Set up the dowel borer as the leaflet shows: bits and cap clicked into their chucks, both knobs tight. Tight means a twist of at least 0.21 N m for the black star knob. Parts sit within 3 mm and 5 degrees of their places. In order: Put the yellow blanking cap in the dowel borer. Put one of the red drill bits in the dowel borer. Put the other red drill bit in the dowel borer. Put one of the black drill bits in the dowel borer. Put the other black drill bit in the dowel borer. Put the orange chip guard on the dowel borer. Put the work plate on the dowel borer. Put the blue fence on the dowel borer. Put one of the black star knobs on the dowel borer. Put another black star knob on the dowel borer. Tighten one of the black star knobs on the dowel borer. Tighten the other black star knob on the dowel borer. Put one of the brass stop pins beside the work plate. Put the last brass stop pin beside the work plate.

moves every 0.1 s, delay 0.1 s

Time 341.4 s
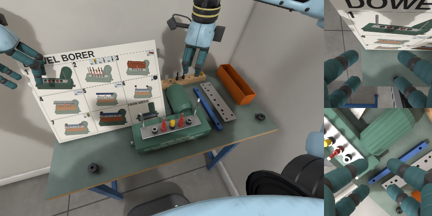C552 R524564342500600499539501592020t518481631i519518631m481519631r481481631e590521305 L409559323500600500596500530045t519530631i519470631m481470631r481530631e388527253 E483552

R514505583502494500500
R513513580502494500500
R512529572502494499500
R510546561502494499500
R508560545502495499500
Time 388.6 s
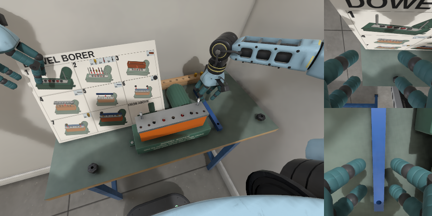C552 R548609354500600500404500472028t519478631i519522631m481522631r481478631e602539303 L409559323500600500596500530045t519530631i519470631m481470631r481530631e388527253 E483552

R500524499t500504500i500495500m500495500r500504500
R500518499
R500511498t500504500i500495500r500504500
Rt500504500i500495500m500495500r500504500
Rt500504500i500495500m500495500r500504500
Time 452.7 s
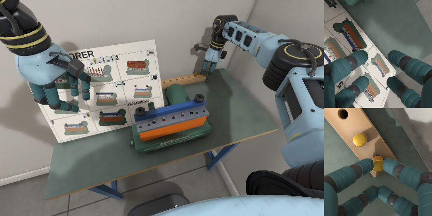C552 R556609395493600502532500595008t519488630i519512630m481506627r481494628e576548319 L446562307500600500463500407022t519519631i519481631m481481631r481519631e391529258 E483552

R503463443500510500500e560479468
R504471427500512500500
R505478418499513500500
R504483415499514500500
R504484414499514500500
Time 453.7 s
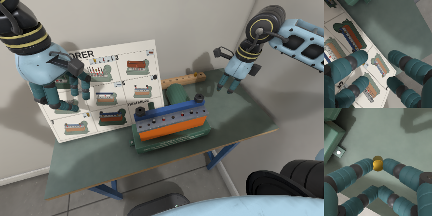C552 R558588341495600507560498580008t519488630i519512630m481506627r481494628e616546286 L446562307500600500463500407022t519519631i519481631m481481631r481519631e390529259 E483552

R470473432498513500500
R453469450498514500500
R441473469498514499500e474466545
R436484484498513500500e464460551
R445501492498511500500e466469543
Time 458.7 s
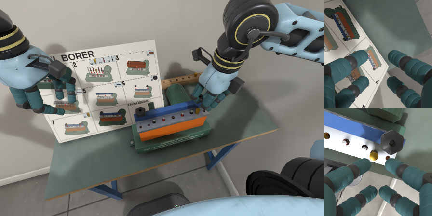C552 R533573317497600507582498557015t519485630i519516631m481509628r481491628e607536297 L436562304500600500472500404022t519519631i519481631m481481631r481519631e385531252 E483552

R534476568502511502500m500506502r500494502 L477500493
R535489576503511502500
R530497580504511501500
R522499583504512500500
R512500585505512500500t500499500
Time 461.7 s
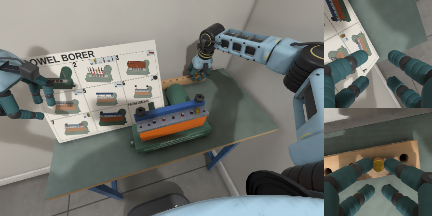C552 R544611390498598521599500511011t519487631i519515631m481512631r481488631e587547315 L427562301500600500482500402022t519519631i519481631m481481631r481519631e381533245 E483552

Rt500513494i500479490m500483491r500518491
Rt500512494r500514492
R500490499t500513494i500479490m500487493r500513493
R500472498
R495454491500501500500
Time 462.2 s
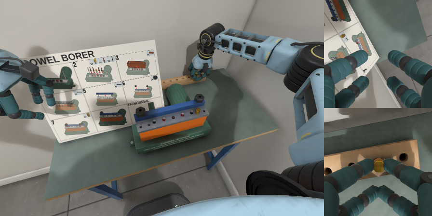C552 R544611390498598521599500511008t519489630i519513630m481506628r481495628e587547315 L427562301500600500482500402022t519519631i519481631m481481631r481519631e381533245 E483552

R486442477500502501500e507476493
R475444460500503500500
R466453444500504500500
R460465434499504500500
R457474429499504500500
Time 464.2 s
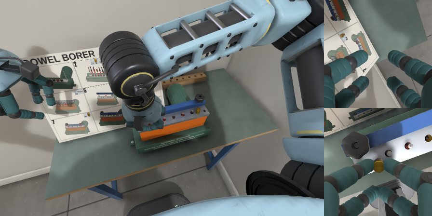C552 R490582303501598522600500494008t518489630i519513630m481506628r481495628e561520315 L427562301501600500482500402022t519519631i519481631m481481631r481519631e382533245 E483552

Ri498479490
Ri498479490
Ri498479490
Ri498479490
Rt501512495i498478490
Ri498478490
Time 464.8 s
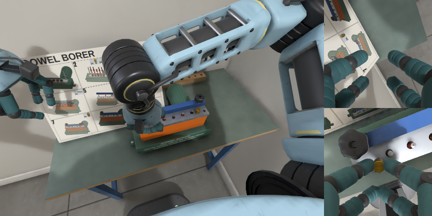C552 R490584302501598521600501494008t518489630i519513630m481506628r481495628e561521316 L427562301501600500482500402022t519519631i519481631m481481631r481519631e382533245 E483552

R502500499i498479490
Ri498479490
Ri498479490
Ri498479490
Ri498479490
Ri498479490
Ri498479489
R500502500500500499500i498479489
R500504500499500499500i498479489
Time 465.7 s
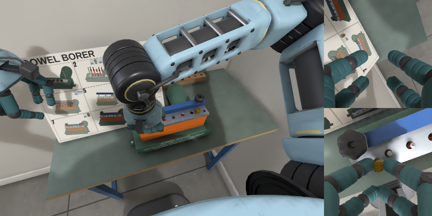C552 R490584302501598521600501494007t519489630i519513631m481506628r481495628e561521316 L427562301500600500482500402022t519519631i519481631m481481631r481519631e382533245 E483552

Ri498479490
R501502499i498479490
Ri498479490
Ri498479489
R501500499i498479489
Ri498479489
R501500499500500499500i498479489
R500501499i498479489
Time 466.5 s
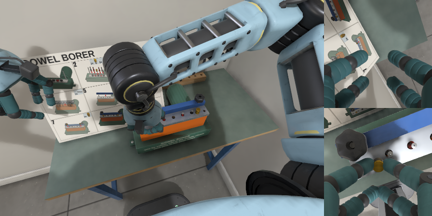C552 R490585302502598520600500494007t519489630i519513630m481506628r481495628e561522316 L427562301500600500482500402022t519519631i519481631m481481631r481519631e382533245 E483552

R500502499i498479489
R500503499i498479489
R501503499i498479489
R501503499i499479489
R501503499t499512495i499479489
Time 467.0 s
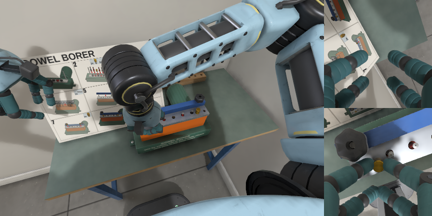C552 R490586302503598520600498494007t519489630i519513630m481506628r481495628e560522316 L427562301500600500482500402022t519519631i519481631m481481631r481519631e382533245 E483552

Ri499479489
Ri499479489
Ri499479489
Ri499479489
Ri498479489
Ri498479489
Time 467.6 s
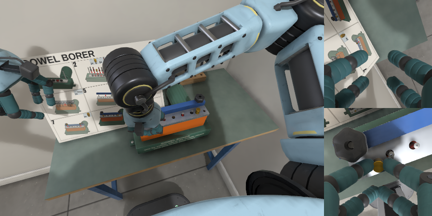C552 R490587302503598520600499494007t518489631i519513630m481506628r481495628e560522316 L427562301500600500482500402022t519519631i519481631m481481631r481519631e382533245 E483552

R501502499i498479489
R501504499t500509496i499484492m500490495r500510495
Rt500503499i500494498m500497499r500503499
Rt500499500i500501500m500501500r500499500
Rt500497500i500503500m500503500r500497500
Rt500497500i500503500m500503500r500497500
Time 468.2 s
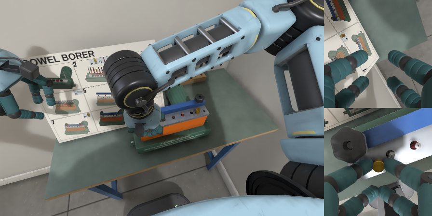C552 R490588302503598520600499494011t518487631i519514631m481507629r481493628e559523317 L427562301500600500482500402022t519519631i519481631m481481631r481519631e382533245 E483552

hold
R501500500t500498500i500501500m500503500r500497500
Rm500505501r500495501
Rm500505502r500494502
Rt500499500m500505502r500495502
hold
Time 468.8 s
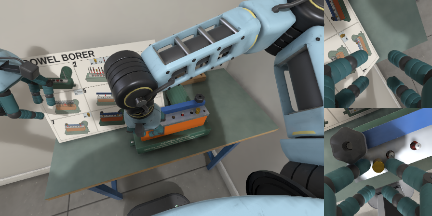C552 R490588302503598520600499494016t518484631i519516631m481513629r481488629e559523317 L427562301500600500482500402022t519519631i519481631m481481631r481519631e382533245 E483552

hold
R501481499
R503461500t500494500i500507500m500507500r500493500
R511442505498500500500t500489500i500512500m500512500r500488500
R524435511496500500500
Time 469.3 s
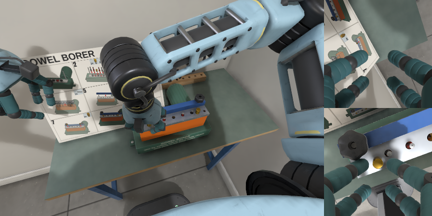C552 R490583302503598520600499494019t518482631i519518631m481517631r481484631e560521316 L427562301501600500482500402022t519519631i519481631m481481631r481519631e382533245 E483552

R544444522493500500500r500492500
R562460531492500501500e567510485
R574476537492500501500
R580487539492500501500
R579492538492500500500
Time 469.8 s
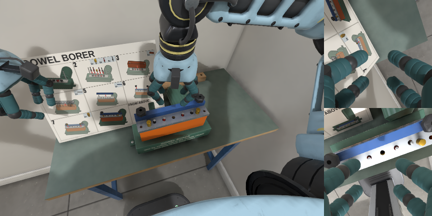C552 R510563313500599511600500494040t518472631i519528631m481528631r481472631e581522311 L427563301501600500482501402022t519519631i519481631m481481631r481519631e381533245 E483552

R575495537492500500500
R565496532494500499500
R553497526495500499500
R534498516
R518499508
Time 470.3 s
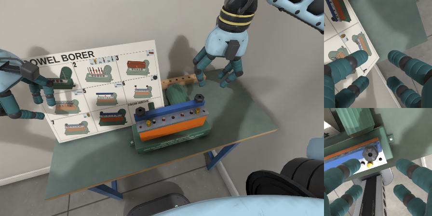C552 R536561327499600501600501495040t518472631i519528631m481528631r481472631e602533301 L427563301500600500482500402022t519519631i519481631m481481631r481519631e381533245 E483552

R507500502
hold
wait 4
R499499499
hold
hold
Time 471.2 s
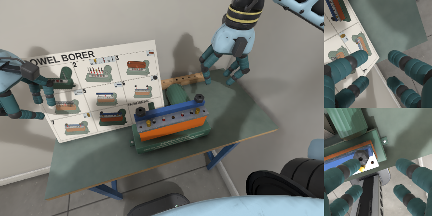C552 R539561328500600500600500495040t518472631i519528631m481528631r481472631e604534299 L427563301500600500482500402022t519519631i519481631m481481631r481519631e381533245 E483552

hold
hold
hold
hold
hold
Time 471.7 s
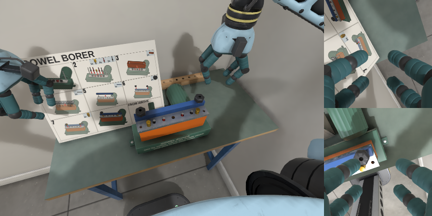C552 R539561328500600500600500494040t518472631i519528631m481528631r481472631e604534300 L427563301500600500482500402022t519519631i519481631m481481631r481519631e381533245 E483552

hold
hold
hold
hold
hold
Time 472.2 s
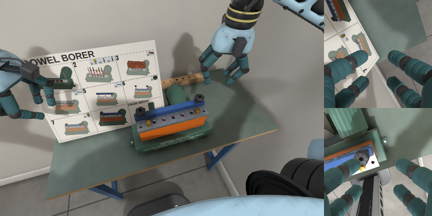C552 R539561328500600500600500494040t518472631i519528631m481528631r481472631e604534300 L427563301500600500482500402022t519519631i519481631m481481631r481519631e381533245 E483552

done
